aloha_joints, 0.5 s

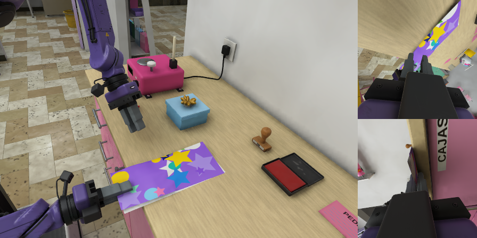R joints 36 25 100 82 -100 27 43, 551 68 2, 70 71 -3, -2 -2 -100, 6. L joints 141 24 3 125 -28 17 81, 510 218 84, 55 -29 -78, 80 -10 60, 20. Torso joints 789. Camera 759 -252 517, -20 77 -60, 95 30 7
[2.465, 0.424, 0.061, 2.176, -0.497, 0.291, 1.418, 0.21, 0.636, 0.434, 1.751, 1.438, -1.751, 0.468, 0.744, 0.06, 0.789]

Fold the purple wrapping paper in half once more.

[2.463, 0.425, 0.060, 2.176, -0.498, 0.293, 1.417, 0.21, 1.118, 0.520, 1.431, 1.719, -0.466, 0.543, -0.111, 0.01, 0.790]
